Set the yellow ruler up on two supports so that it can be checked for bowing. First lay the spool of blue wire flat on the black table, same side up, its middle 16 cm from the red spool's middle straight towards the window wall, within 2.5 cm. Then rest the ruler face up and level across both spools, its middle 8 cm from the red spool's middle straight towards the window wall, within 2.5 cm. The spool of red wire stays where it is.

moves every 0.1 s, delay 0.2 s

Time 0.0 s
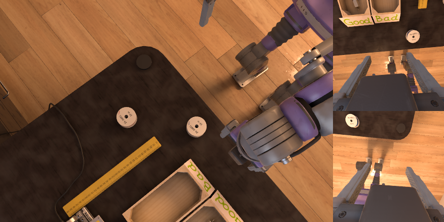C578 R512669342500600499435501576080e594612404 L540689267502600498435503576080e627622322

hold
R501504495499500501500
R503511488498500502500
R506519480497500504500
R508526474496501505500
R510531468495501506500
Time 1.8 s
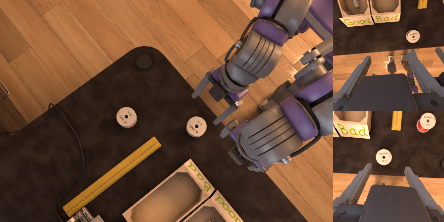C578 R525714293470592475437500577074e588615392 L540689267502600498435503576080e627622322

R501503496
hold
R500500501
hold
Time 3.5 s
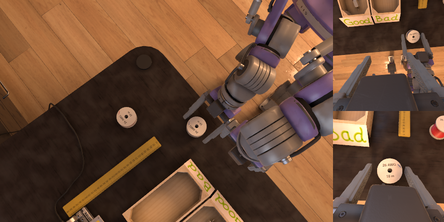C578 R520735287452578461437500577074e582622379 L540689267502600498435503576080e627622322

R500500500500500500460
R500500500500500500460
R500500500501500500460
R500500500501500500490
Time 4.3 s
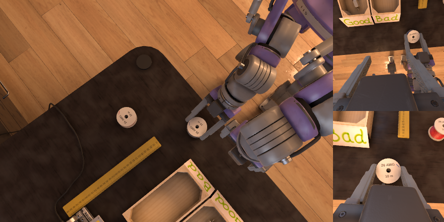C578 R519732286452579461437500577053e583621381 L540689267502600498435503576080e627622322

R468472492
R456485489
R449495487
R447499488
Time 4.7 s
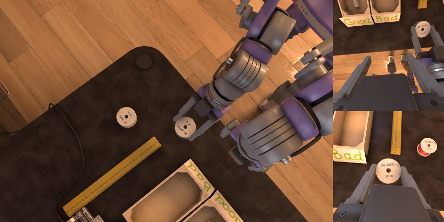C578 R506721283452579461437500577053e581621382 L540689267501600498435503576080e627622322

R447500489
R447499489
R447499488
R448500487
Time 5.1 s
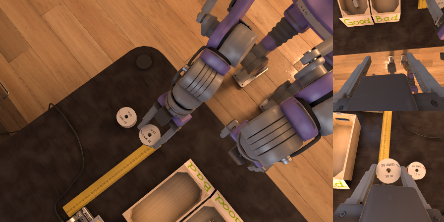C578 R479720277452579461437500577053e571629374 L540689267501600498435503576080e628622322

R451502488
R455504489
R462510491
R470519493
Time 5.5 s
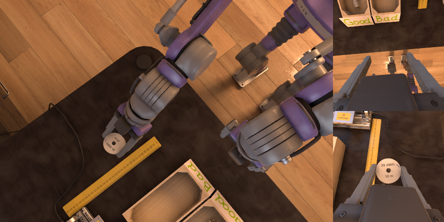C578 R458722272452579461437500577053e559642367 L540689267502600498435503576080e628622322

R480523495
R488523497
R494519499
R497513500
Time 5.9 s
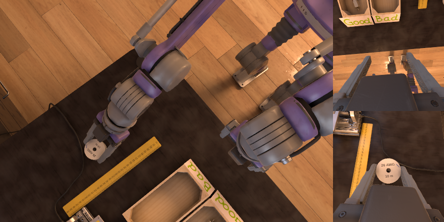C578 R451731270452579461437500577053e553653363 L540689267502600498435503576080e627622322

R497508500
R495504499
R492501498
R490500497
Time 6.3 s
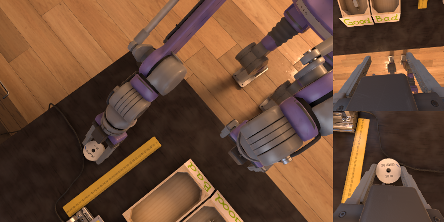C578 R449735270452579461437500577053e551657362 L540689267502600498435503576080e627622322

R488500496
R488500496
R489500497
R491501498
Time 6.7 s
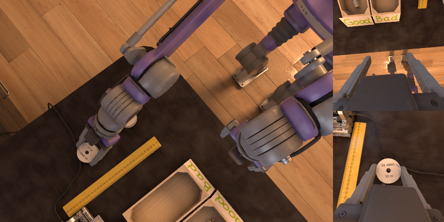C578 R443735268452579461437500577053e548663361 L540689267502600498435503576080e627622322

R495501499
hold
hold
R500500500
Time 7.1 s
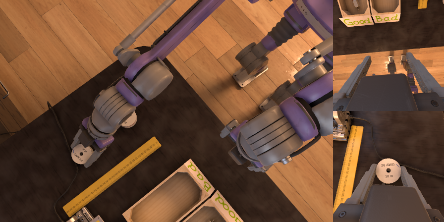C578 R442735268452579461437500577053e547667360 L540689267502600498435503576080e627622322

R500500500500500500518
hold
R500500500
hold
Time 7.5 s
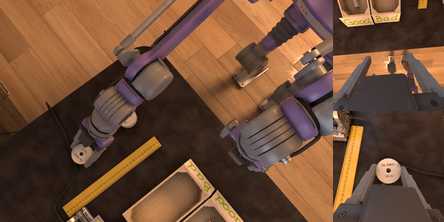C578 R442735268452579461437500577055e547667360 L540689267502600498435503576080e627622322

hold
hold
R501496501
R505487504
R511477505
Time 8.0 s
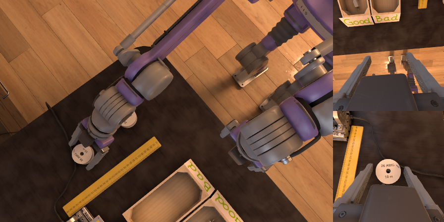C578 R442735268452579461437500577071e547666360 L540689267502600498435503576080e627622322

R519469504500500500503
R527472498501500498492
R535487486503500496500
R537500478504500496485
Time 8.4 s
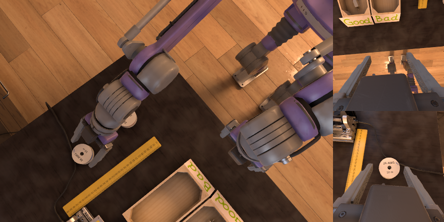C578 R448724270452579461437500577072e553654363 L540689267502600498435503576080e627622322

R533505476503500496500
R527505480503500497500
R520505485502500498500
R513503490501500498500
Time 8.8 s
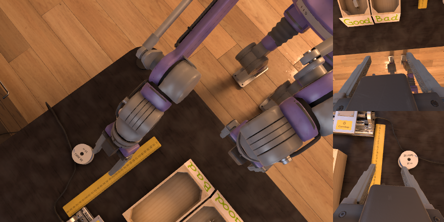C578 R463724261457583465437500577059e557654358 L540689267502600498435503576080e627622322

R506501495
R502501499500500500503
R500501500500500500500
R500500500500500500496
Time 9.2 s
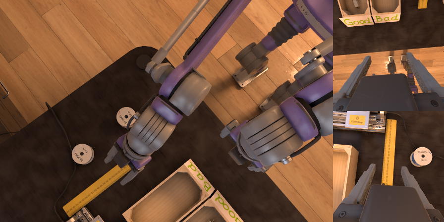C578 R468725257459585466437500577059e558655357 L540689267502600498435503576080e627622322

hold
hold
R497507498
R494515495
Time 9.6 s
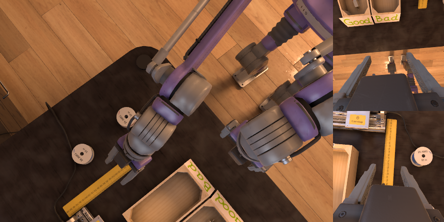C578 R468725257458584466437500577057e558655357 L540689267502600498435503576080e627622322

R492520494
R492520494
R495518496
R498515498
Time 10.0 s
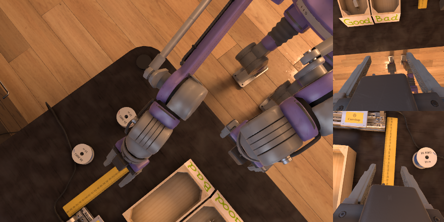C578 R465732255458585466437500577057e556663354 L540689267502600498435503576080e627622322

R499511499
R499508500
R500506500
R500505500
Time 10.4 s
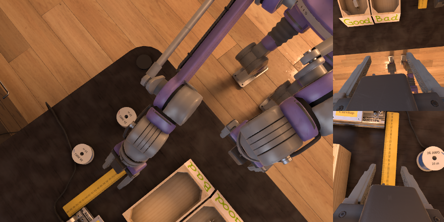C578 R464737254458584466437500577057e555666353 L540689267502600498435503576080e627622322

R500503500
hold
hold
R500502500500499499460
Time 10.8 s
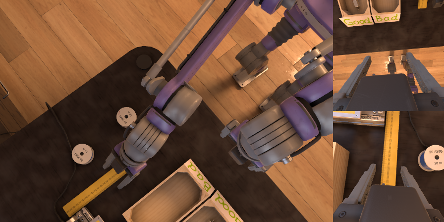C578 R464739254458584466437500577056e555666353 L540689267502600498435503576080e627622322

R500502500500499499460
R500502500500500500460
R502502497500500500460
hold
hold
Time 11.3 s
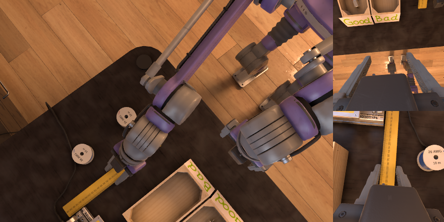C578 R464739255458584466436500577033e555666353 L540689267502600498435503576080e627622322

hold
hold
R499495501
R498487503
R498476503
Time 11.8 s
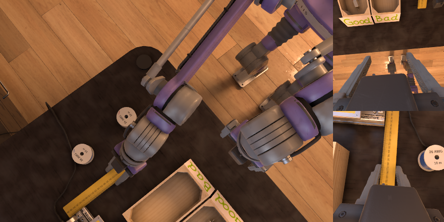C578 R464739254458584466436500577033e555665353 L540689267502600498435503576080e627622322

R499469505
R497473520500499500500
R493482536
R490490544500498500500
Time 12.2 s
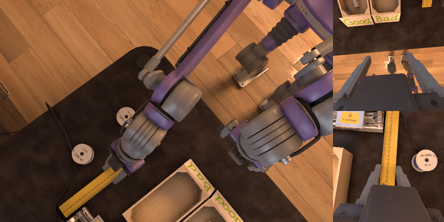C578 R463728257459585466436500577033e555658357 L540689267502600498435502576080e627622322

R490497543500498500500
R492504536500498500500
R494509527
R496512516
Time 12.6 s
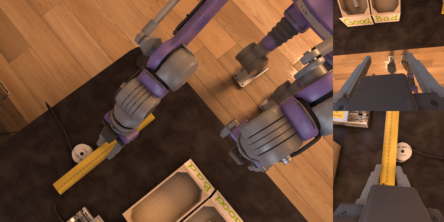C578 R459725275459584464434500575033e556645367 L540689267502600498435502576080e627622322

R498513506
R499511501
R500508500
hold
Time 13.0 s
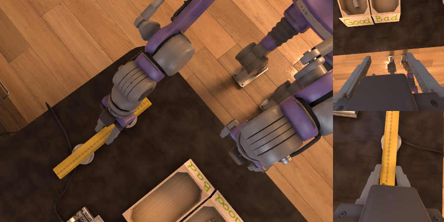C578 R458730281460584464433500575033e556645368 L540689267502600498435503576080e627622322

hold
hold
R500500500500500500525
hold
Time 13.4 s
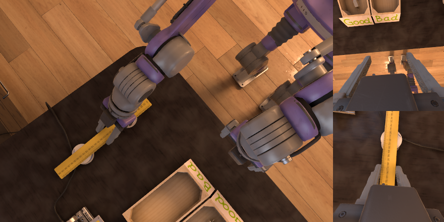C578 R458731281460584464433500575033e555645368 L540689267502600498435503576080e627622322

hold
hold
hold
hold
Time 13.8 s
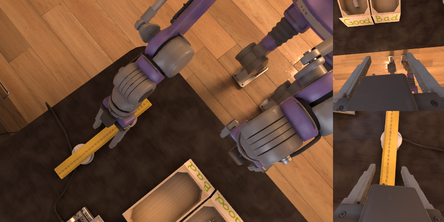C578 R458731281460584464433500575058e555645368 L540689267502600498435503576080e627622322

R501496500
R503487502
R507477505
R510470510
R515467514
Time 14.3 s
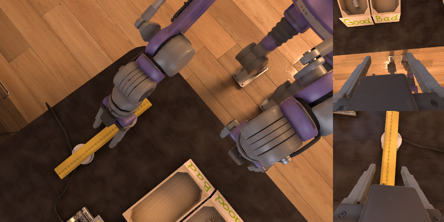C578 R459727281460584464433500575058e557641370 L540689267502600498435503576080e627622322

R519467518
R520471518
R518475517
R515480514
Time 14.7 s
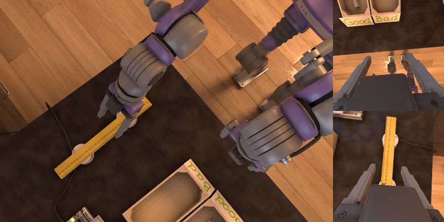C578 R466713288460584464433500575058e566630378 L540689267502600498435503576080e627622322

R512484511
R508489507
R503495503
hold
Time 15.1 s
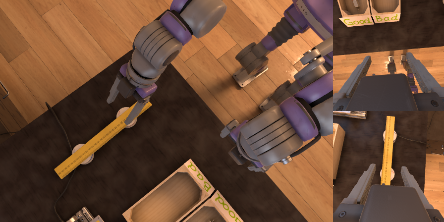C578 R472705294460584464433500575058e571624383 L540689267502600498435503576080e627622322

hold
hold
hold
hold
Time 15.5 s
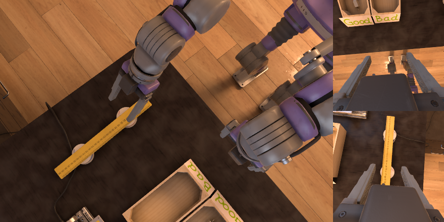C578 R472704294460584464433500575058e571624383 L540689267502600498435503576080e627622322

hold
hold
hold
hold
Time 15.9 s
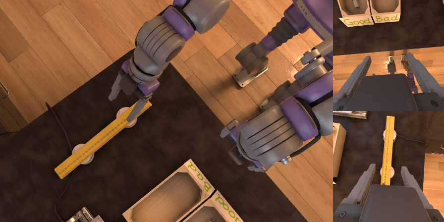C578 R472704294460584464433500575058e571624383 L540689267502600498435503576080e627622322

hold
hold
hold
hold
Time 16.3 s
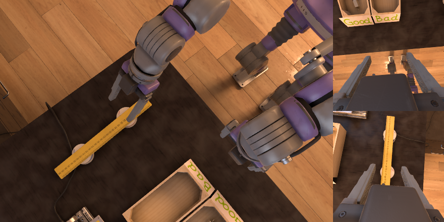C578 R472704294460584464433500575058e571624383 L540689267502600498435503576080e627622322

done
